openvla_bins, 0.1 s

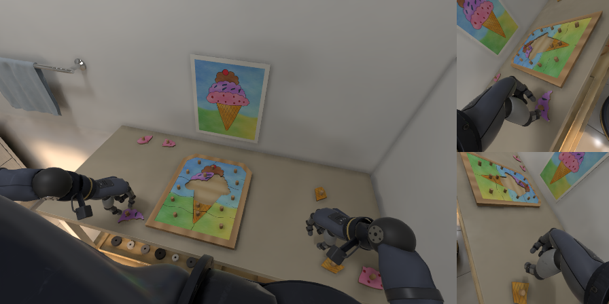R 236 235 614, -4 72 69, -40 -64 65, 12, tips 15 27 124, 15 66 126, 6 43 74, -10 41 66, -21 39 59. L -319 171 692, -3 73 69, -70 48 -54, 9, tips 15 -30 125, 15 -64 125, 6 -44 74, -10 -40 66, -21 -40 59. Base. Camera 656, 4 -73 -68

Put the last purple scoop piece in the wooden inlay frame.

140 135 122 127 134 134 33 128 128 128 128 128 128 128 128 128 128 128 128 128 128 128 128 128 128 128 128 128 25 128 128 128 128 128 128 128 128 128 128 128 128 128 128 128 128 128 128
